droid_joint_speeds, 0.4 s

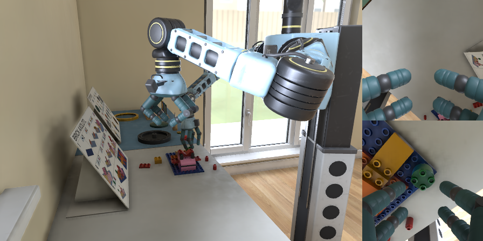R joints 72 58 -104 104 -99 67 -15, 395 -244 54, -13 6 -99, -46 -89 0, 40, tips 19 -28 131, 19 28 131, -19 28 131, -19 -27 131. L joints 63 71 -46 112 -92 110 18, 422 339 318, 0 1 -100, 94 -34 0, 22, tips 19 19 109, 19 -19 109, -19 -19 109, -19 19 109. Torso joints 712. Base. Camera 337 970 511, 9 -96 -27, -100 -8 -1

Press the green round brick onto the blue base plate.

[-0.02, 0.01, 0.00, 0.00, -0.02, -0.05, -0.01, 0.90, 0.000, 0.006, -0.002, 0.000, -0.011, -0.005, 0.000, -0.009, -0.002, 0.000, 0.006, -0.002, 0.00, 0.00, 0.00, 0.00, 0.00, 0.00, 0.00, 0.80, 0.000, 0.000, 0.000, 0.000, 0.000, 0.000, 0.000, 0.000, 0.000, 0.000, 0.000, 0.000, 0.000, 0.000, 0.000, 0.000]
